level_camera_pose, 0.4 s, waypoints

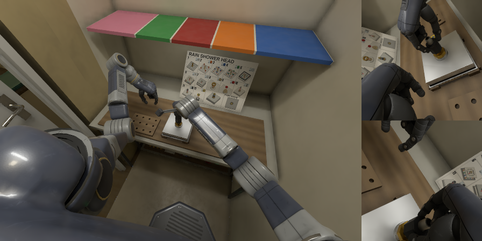R -14 566 450, 0 100 3, -21 -3 98, 15, tips 16 26 125, 16 69 126, 7 45 70, -10 41 62, -22 40 56. L -161 533 529, 0 100 0, -100 0 8, 20, tips 15 -22 124, 15 -72 125, 6 -43 74, -10 -40 66, -21 -39 60. Camera 689, 0 80 61, 100 0 0
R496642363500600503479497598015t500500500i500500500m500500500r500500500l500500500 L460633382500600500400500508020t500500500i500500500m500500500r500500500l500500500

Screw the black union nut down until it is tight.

R497642363500600503479497598022t496496500i502505500m500500499 L460633382500600500400500509020t500501500r500500501
